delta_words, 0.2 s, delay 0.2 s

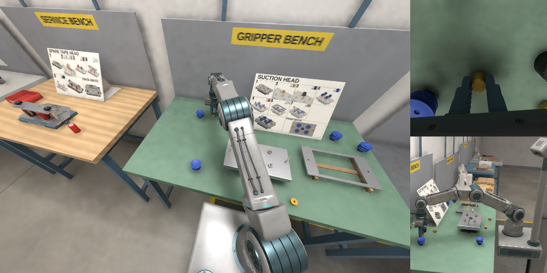R 58 565 690, 0 100 0, 97 0 -25, 19. Base. Head 14 49. Camera 590, 0 75 66, 100 0 0

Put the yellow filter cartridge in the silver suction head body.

R right 1 up 12 near 2 close 19 B500500500 E499500
